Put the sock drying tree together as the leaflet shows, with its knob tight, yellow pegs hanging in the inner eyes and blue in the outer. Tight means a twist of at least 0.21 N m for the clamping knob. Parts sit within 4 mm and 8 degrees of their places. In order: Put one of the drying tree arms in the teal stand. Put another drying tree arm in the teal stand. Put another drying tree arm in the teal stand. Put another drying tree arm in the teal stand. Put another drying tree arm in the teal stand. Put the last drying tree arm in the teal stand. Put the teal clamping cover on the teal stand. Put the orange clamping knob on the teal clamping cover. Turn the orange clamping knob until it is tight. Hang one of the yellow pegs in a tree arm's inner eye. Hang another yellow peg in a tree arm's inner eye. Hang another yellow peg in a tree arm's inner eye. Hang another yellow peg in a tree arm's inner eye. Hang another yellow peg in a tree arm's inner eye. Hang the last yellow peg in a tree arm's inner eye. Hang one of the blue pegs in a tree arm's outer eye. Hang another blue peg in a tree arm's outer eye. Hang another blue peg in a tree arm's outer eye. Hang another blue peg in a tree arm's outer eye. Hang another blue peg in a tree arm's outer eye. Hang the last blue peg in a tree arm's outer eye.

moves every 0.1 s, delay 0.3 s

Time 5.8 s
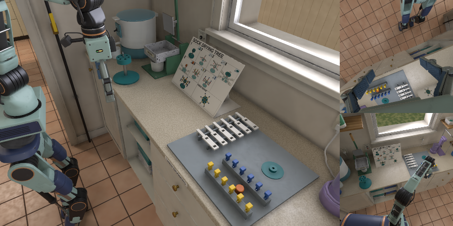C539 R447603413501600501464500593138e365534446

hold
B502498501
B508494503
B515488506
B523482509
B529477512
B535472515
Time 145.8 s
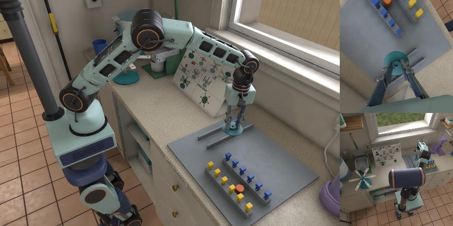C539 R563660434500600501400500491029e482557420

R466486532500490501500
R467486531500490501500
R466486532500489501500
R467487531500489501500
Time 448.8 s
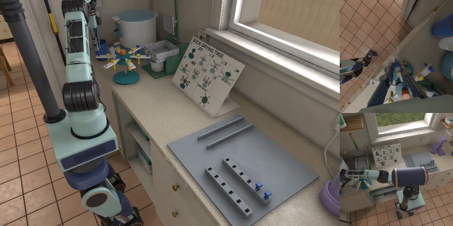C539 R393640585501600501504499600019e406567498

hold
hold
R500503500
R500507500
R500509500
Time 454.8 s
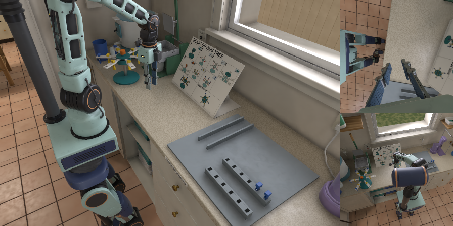C539 R479643484500600501557499582036e425529431

R533503464499508499500
R533503464499508499500
R533503463499507499500
R534503463500507499500e516505515
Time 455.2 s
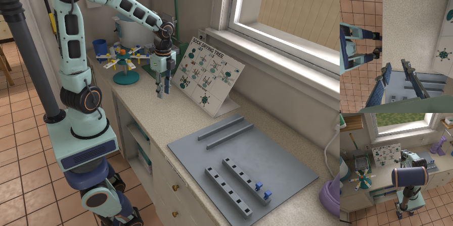C539 R494644468500600500566500575036e428530432

R533503463500507499500
R533503464499506499500
R533503463499506499500
R533504464499506499500
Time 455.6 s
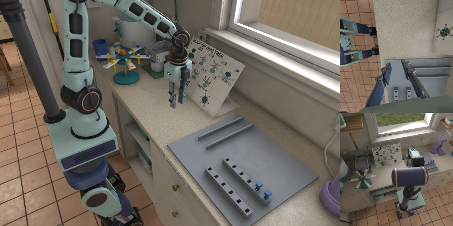C539 R508646451500600500574500567036e435531437

R532504464500506499500
R532504463500506500500
R533504463499506500500
R533504464499505499500
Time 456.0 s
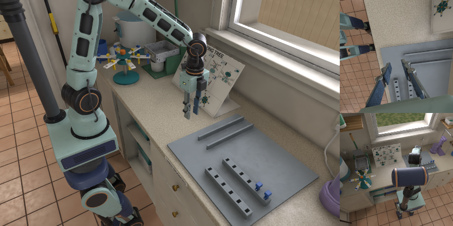C539 R522647435500600499580500560036e446535443

R533503463500504499500
R532503463500503499500
R533504463
R532504464499501499500
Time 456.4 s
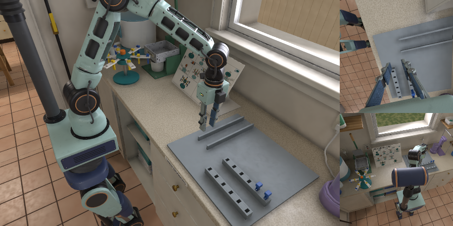C539 R537649418500600499585501553036e462542444

R533503463
R534503462
R534503463
R533504463
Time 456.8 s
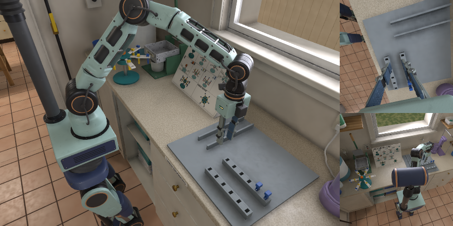C539 R551650402500600499587501550036e477551438

R532505465
R529511467
R525518472
R518524480
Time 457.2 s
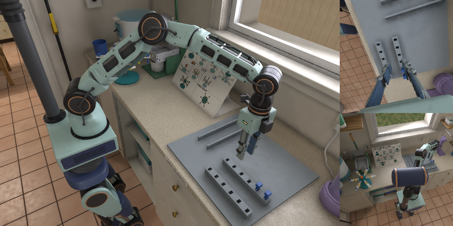C539 R565652385500600499587501550036e491564427

R510526489
R504522496
R502515499500500499500
R500508500
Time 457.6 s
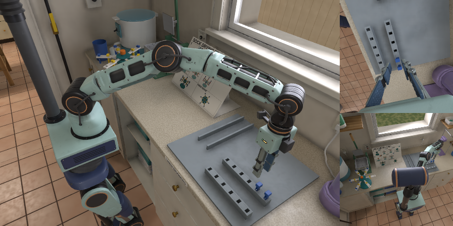C539 R576659373500600499587501550036e499579415

R500504499
R501502500
R500502500
R500501500
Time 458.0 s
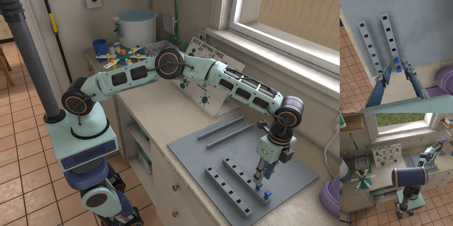C539 R577666372500600499587500550036e501582414

hold
hold
hold
R499504500
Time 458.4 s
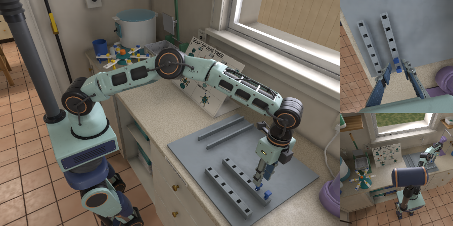C539 R577667371501600499587500550036e501583414

R499508500
R500511501
R500511501
R500510500e502504504
R500509500e502504504
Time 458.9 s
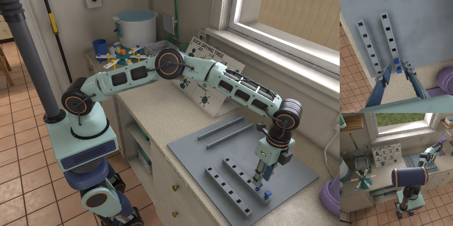C539 R577669371501600499587500550036e501583414

R500507500e501503502
R500505500
R500503500
R500502500
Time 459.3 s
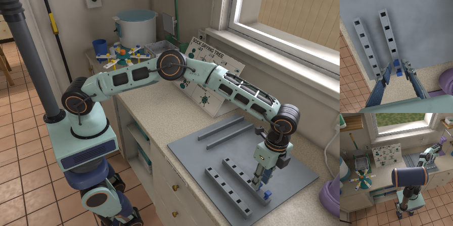C539 R577673372501600499587500550036e502585415

hold
hold
hold
R500500500500500500464
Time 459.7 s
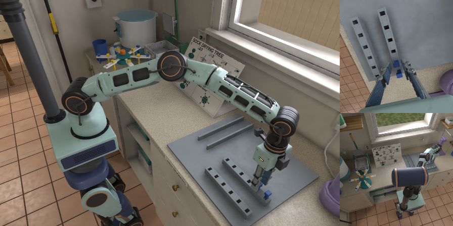C539 R577675372501600499587500550036e503585415

hold
hold
hold
hold
hold
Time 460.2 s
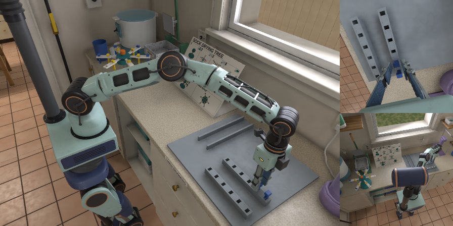C539 R577675372501600499587500550027e503585415

hold
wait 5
Re498497496
Re495493489
Re494491484
